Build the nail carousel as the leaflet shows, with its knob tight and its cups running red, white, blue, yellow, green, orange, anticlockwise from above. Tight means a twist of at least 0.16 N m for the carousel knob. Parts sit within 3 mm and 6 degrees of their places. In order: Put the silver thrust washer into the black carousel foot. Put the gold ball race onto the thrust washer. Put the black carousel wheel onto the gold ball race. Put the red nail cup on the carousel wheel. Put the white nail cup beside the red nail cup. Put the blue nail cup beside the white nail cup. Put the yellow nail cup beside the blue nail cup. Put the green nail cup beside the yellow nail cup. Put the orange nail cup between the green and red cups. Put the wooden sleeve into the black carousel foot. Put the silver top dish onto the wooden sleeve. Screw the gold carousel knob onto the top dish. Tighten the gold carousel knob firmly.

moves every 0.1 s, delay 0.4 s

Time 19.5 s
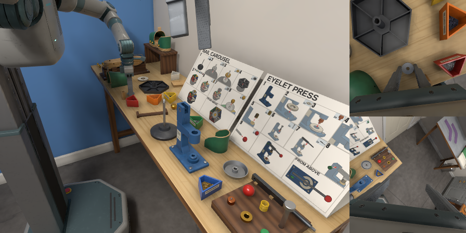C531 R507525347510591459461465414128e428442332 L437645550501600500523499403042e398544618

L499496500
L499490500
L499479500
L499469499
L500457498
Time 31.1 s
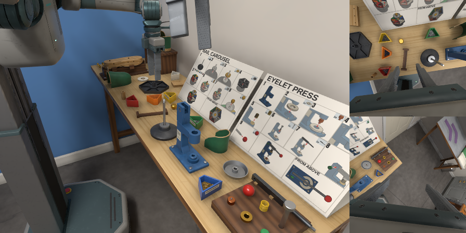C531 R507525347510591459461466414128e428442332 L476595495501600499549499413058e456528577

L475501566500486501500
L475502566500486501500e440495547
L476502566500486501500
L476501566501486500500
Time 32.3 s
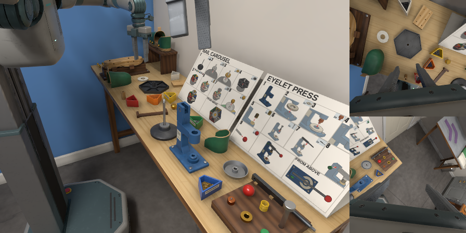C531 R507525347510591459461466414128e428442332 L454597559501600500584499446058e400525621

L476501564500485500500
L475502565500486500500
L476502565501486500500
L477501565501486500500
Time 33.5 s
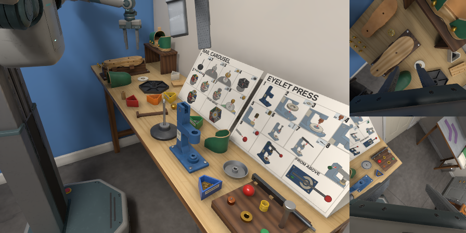C531 R506525347510591459461465414128e428443333 L431600628501600500600499495058e347517625

L478514560501485500500
L482531548501488500500
L487546535
L492558519501497500500
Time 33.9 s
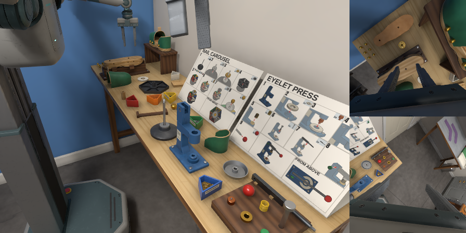C531 R506525347510591459461465414128e428443333 L424601651501600500599499512058e344516625

L496561509
L499556501
L499547498e520511503
L499533498
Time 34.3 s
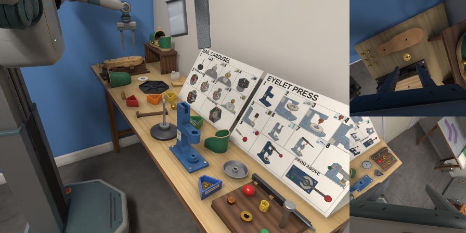C531 R506525347510591459461465414128e428443333 L419612664500600500597500522058e347517625

L499520498
L499510499
hold
hold
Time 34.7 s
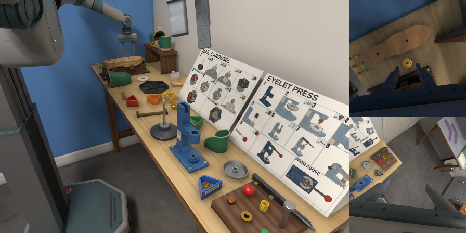C531 R507524347510591459461465415128e428442333 L419632665500600500597500523058e355523626

hold
hold
hold
L500498498
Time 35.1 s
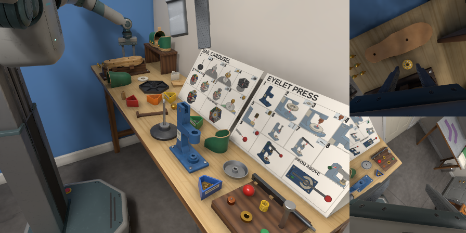C531 R506525347510591459461465415128e428442332 L418635665500600501597499523058e357523626

L500498497
L500498497
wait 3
L499502499
L499506500
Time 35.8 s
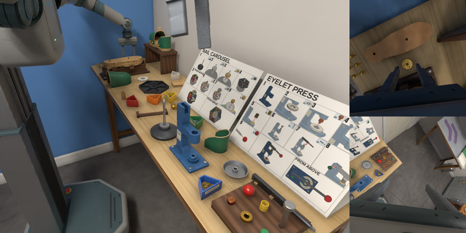C531 R506525347510591459461465415128e428442332 L419635665500600501597499523058e356523626

L498513500
L498518501
L497519501
L498518502
L499514500
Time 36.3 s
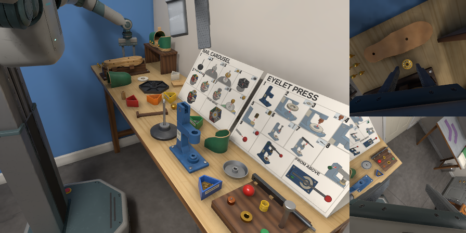C531 R506525347510591459461465415128e428442332 L419636665501600501597499523058e357524626

L499510500
hold
L499501499
hold
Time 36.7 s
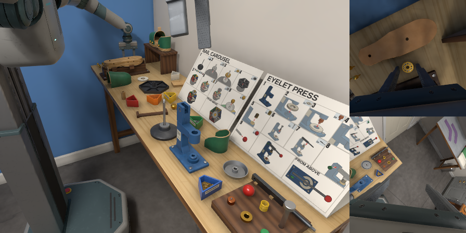C531 R507525347510591459461465415128e428442332 L418643666500600500597500523058e360526626

L499500499500500500494
hold
L500500499500500500494
hold
L500499499500500500494
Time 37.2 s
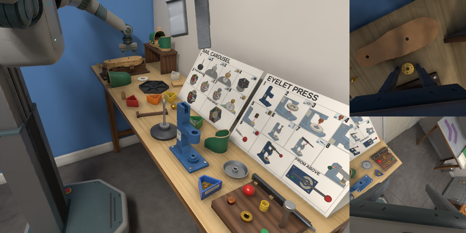C531 R506525347510591459461465415128e428442332 L418645666500600501597499523057e361528626

hold
L499499499500500500494
hold
hold
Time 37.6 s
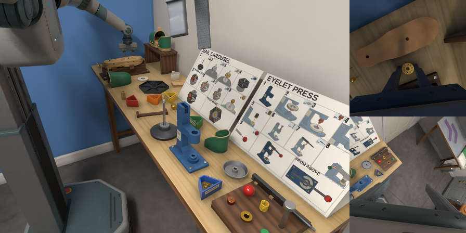C531 R506525347510591459461465414128e429442332 L418645666500600501597500523045e361528626

hold
L500496499
L500491499
L500483499
L499475499
L499465499
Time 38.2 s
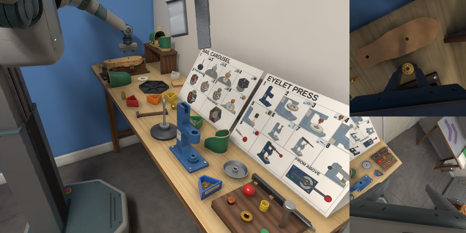C531 R506525347510591459461465415128e428442332 L418645666500600500597500523041e361528626

L499457499
L499450499
L500447499
L499450499
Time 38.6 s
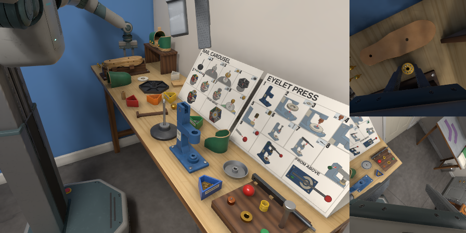C531 R507525347510591459461465415128e428442332 L418639666500600501597500523041e359526626

L499457499
L499469498
L499479499
L500488499
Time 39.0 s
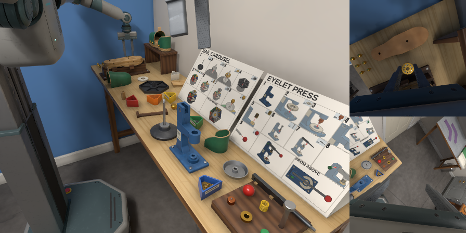C531 R506525347510591459461465415128e428442332 L418621666500600501597499523041e351520626

hold
hold
hold
L500496495500501500500
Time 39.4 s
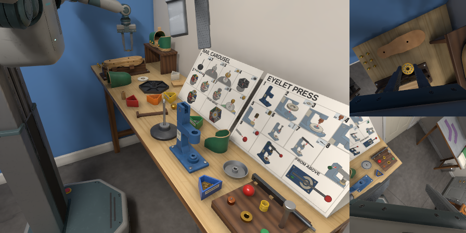C531 R506525347510591459461465415128e429442333 L418613666500600501597500523041e348518625

L502492490500502500500
L505485482500503500500
L508479474500505500500
L512476462500508500500
L516476451500510500500
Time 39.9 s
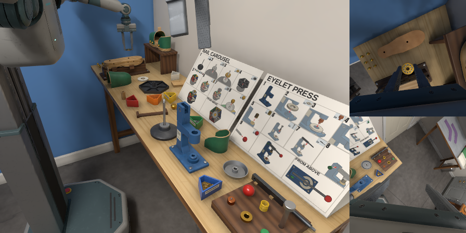C531 R507525347510591459461465415128e429442333 L418612666500600500597500523041e348518625

L520481442500512500500
L522487436499513500500
L522492433499514500500
L522495431499515500500
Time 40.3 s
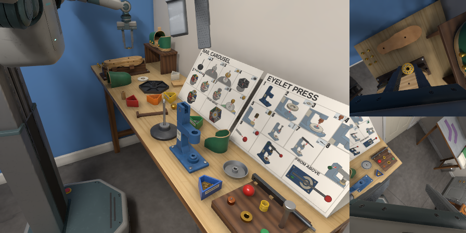C531 R506525347510591459461465415128e428442332 L421607658500600501599500517041e346516625

L522496432499515500500
L521497432499514500500
L521497433499514500500
Re502501501 L522496433499514500500e534506504
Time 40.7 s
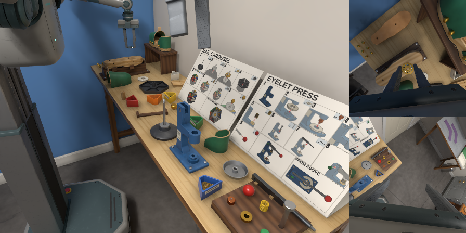C531 R506525347510591459461465415128e429442333 L428602638500600501600500502041e346516625

L522496433499514500500
L523496432500514500500
L523497430500515500500
L522498432500514500500
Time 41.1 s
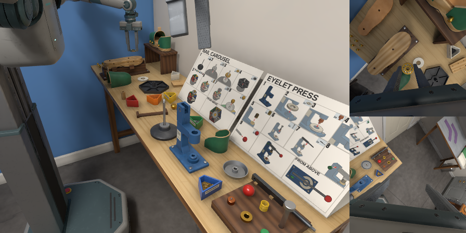C531 R506525347510591459461465415128e429442333 L435601615500600501599500485041e352518626

L522497433499514500500e558507496
L522496433499514500500
L522496433499514500500
L521497432499514500500
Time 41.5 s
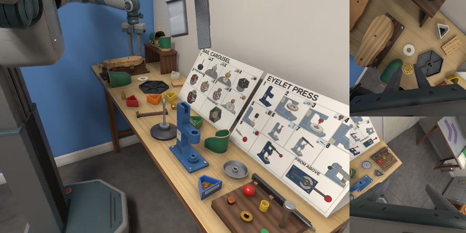C531 R506525347510591459461465415128e428442332 L443600592500600501595500469041e367520627

L522497433500514500500e571507480
L522497434500514500500
L522497435500514499500
L521496434499514500500
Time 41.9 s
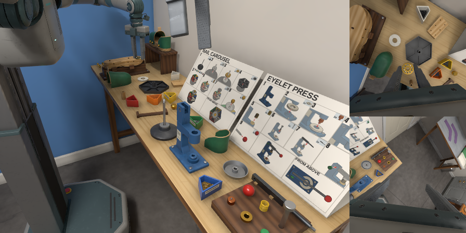C531 R507525347510591459461465415128e428442332 L452599566500600501588500452041e393524623

L521496434499514500500
L522496433499514500500e566503456
L522497434500514499500
L522497434500514499500
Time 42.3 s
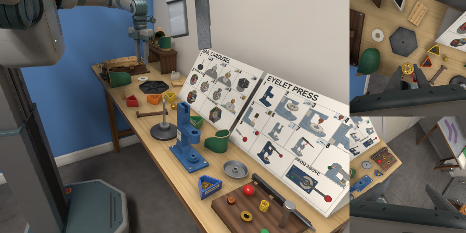C531 R507525347510591459461465415128e428443332 L458599546500600501580500440041e411526616

L521497434499515499500
L521496434499515500500
L521496434499514500500e547499442
L521496434499514499500
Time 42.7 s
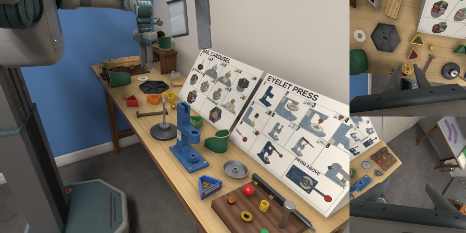C531 R507525347510591459461465415128e428442332 L466598524500600501569500427041e434527602

L521496434499514499500
L521496435499514499500
L521496436500514499500
L521496437500514499500
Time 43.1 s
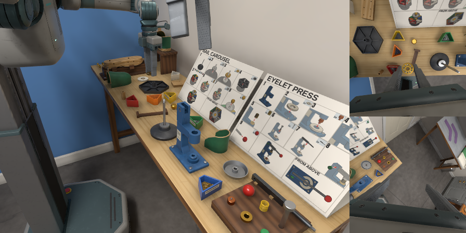C531 R507525347510591459461465415128e428442332 L474597498500600501553500415041e456528577

L520496440499513499500
L518497445499512499500
L514500455499510499500e512498455
L510505467500508499500
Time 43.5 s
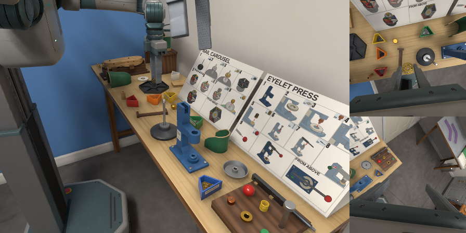C531 R507525347510591459461465414128e428442332 L482596476500600500538500408041e466527556

L506511480
L503515490
L501516497
L499514500
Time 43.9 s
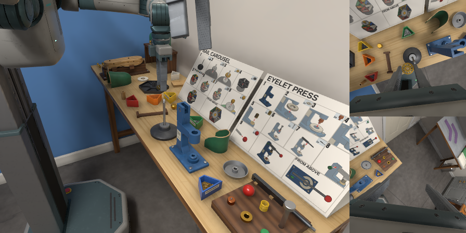C531 R507525347510591459461465414128e428442333 L487595459500600500527500404041e470527542

hold
hold
hold
hold
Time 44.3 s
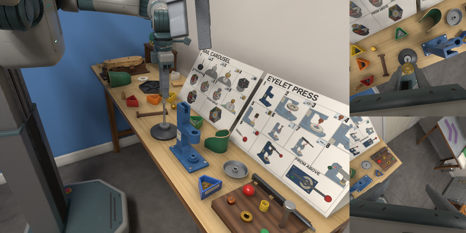C531 R507525347510591459461465414128e428443333 L489600453501600500523500403041e471529536

hold
L499499501
hold
L499500502
L498500503
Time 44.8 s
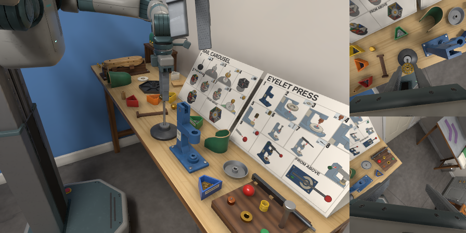C531 R507525347510591459461466414128e428443333 L489602453501600500523500403041e471531536

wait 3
L498500501
L498502501
L499505500
L499508500
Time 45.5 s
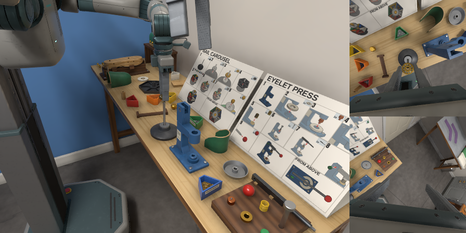C531 R507525347510591459461465414128e428443333 L489603454501600500523500403041e471531536

L499509500
L498509501
L498509501
L498510501
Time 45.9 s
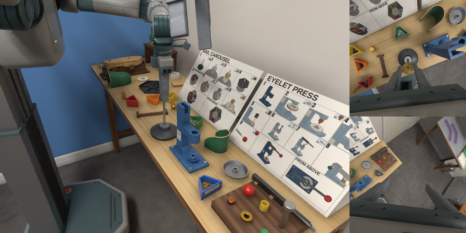C531 R507525347510591459461466414128e428443333 L489604454501600500523500403041e471531536

L499511501
L499512501
L498517501
L498523501
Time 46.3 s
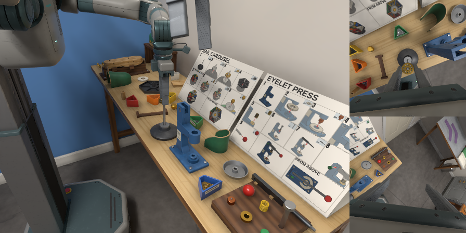C531 R507525347510591459461466414128e428443333 L489607454501600500523500403041e471534536

L498528501
L499530502e496517497
L499532502
L499532501
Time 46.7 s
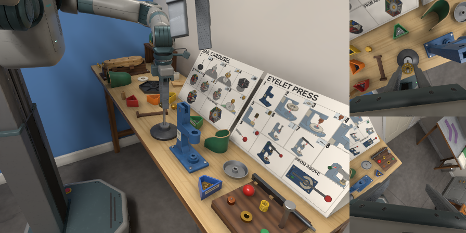C531 R507525347510591459461466414128e428443333 L489613454501600500523500403041e470537536

L498529501
L499524501
L499517501
L499512501
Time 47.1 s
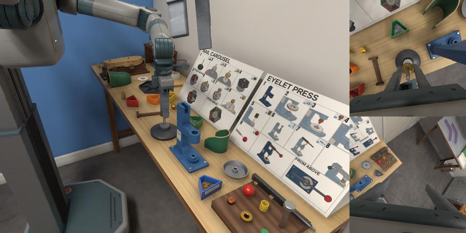C531 R507525347510591459461466414128e428442333 L489623454501600500523500403041e469543535

L499508501
L498506501
hold
L499501501
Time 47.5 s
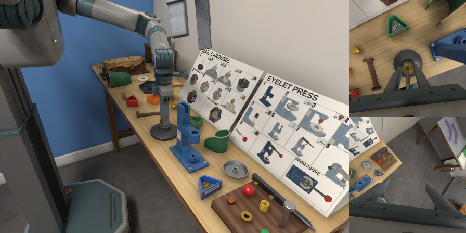C531 R507525347510591459461466414128e428442332 L489632454501600500523500403041e467548534

hold
hold
hold
L499500501
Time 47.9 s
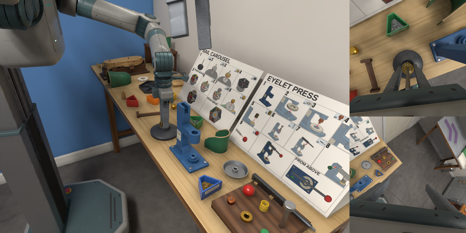C531 R507525347510591459461466414128e428442332 L489634454501600500523500403041e467550534

L499501501500500500515
L499501501500500500511
hold
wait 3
L499494500
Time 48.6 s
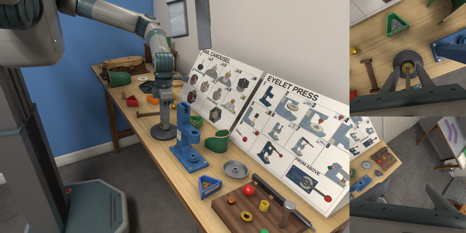C531 R507525347510591459461466414128e428442333 L489634454501600500523500403052e467550534

L499488500e503491500
L499477500
L499466501
L499452501
L498442501
L497435500e508461504
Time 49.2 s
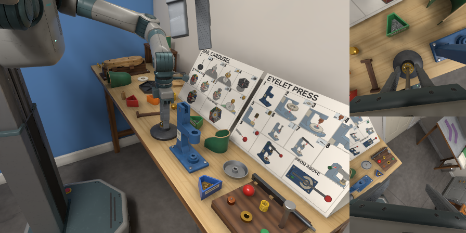C531 R507525347510591459461465414128e428442333 L489633454501600500523500403052e467549534

L496433502
L495439514
L493450528500500500503
L490472546
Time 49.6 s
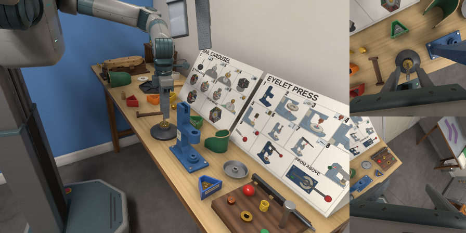C531 R507525347510591459461465414128e428442333 L489616454501600500523500403052e470538536

L489491560500500501494
L487504567500500501500e479501562
L486508569
L486509569
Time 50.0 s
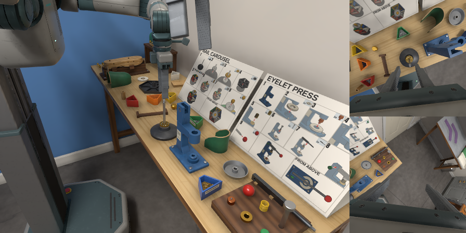C531 R507525346510591459461466414128e428442332 L488598457501600500523500403055e471528540

L486509569
L487509569
L487509569500500500497
L487510569e458499554
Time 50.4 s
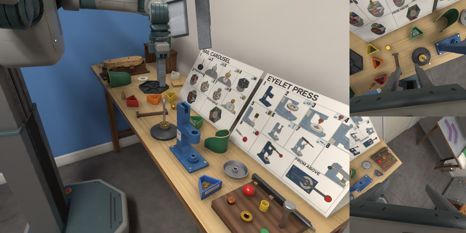C531 R507525347510591459461466414128e428442332 L485597478501600499523499403049e464527561

L486510569501500500496
L486509569
L486509569
L486509570
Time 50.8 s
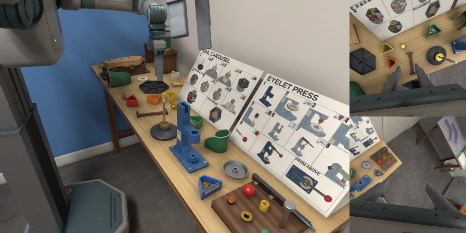C531 R507525347510591459461466414128e428442332 L481600502501600499523499403049e452529582

L485509570
L486509569500500501503
L487509568500500500497e449495531
L487510568
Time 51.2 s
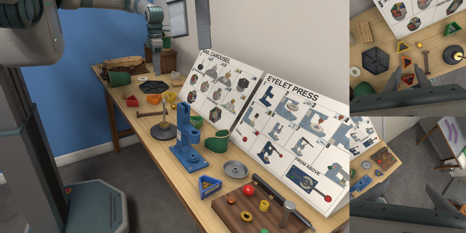C531 R507525347510591459461466414128e428442332 L477604528501600500522500403045e432528603

L487514565
L489526555
L491539541
L494546525
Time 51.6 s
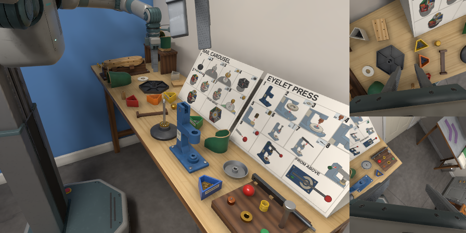C531 R507525347510591459461466414128e428442332 L473607549501600500522499403042e418528613

L497543512e500516497
L499533503
L500522500
L499512499
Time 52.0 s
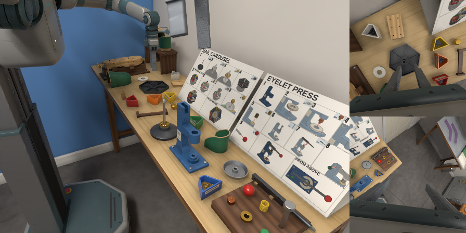C531 R506525347510591459461466414128e428443332 L470615568501600499522499403042e404529619

hold
hold
hold
hold
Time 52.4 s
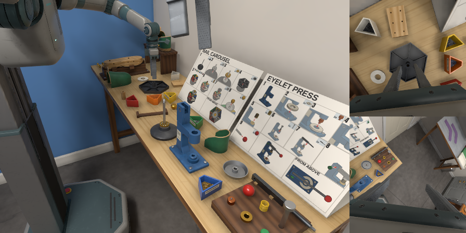C531 R507525347510591459461465414128e428442332 L470628571501600500522499403042e404534618

hold
hold
L499499499
hold
hold
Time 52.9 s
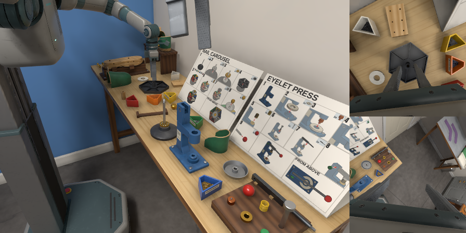C531 R507525347510591459461465414128e428442332 L469630571501600500522500403042e404535618

L499502499
L500506499
L500514499
L499520499
L499523499
L499520500
L500516500
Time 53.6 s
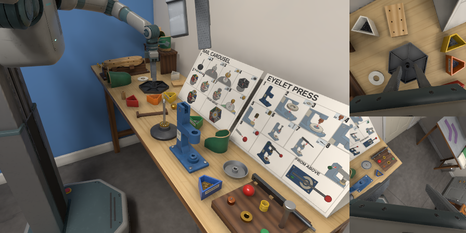C531 R507525347510591459461465414128e428442332 L470632571501600500522500403042e404536618

L499511500
L499506500
hold
hold
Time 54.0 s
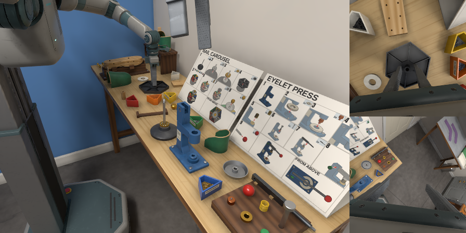C531 R507525347510591459461465414128e428442332 L470638571501600500522500403042e405539617

L499499500500500500460
L499499500500500500460
L499499500500500500472
hold
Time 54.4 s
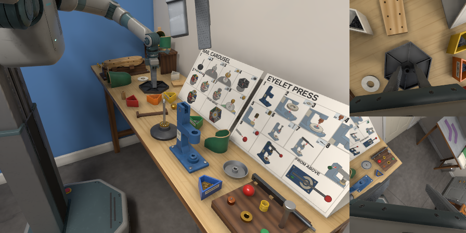C531 R507525347510591459461465414128e428442332 L470641571501600500522500403042e406540616

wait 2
L499495499
L499490499
L500482500
L500475500e500487503
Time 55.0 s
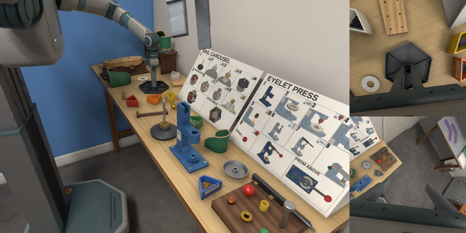C531 R507525347510591459461465414128e428442332 L470641571501600500522500403019e406540616

L499464500
L499455499
L500445494
L501441485
